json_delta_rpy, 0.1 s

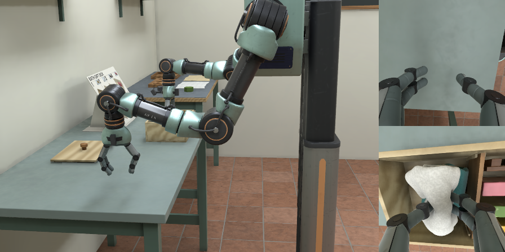R 481 -516 84, 0 10 -99, -1 -99 -10, 20, tips 0 -19 145, 12 19 147, -12 19 147. L 512 197 85, -1 -17 -98, -100 -1 1, 50, tips 0 34 146, 12 -33 147, -12 -33 147. Base. Camera 110 1551 563, 13 -96 -24, -99 -13 -2

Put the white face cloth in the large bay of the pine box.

{"right": {"grip": 0.22, "thumb": {"thumb_x": 0.0, "thumb_y": -2.0, "thumb_z": 0.2}, "index": {"index_x": 0.0, "index_y": 1.7, "index_z": 0.1}, "middle": {"middle_x": 0.0, "middle_y": 1.7, "middle_z": 0.1}}}
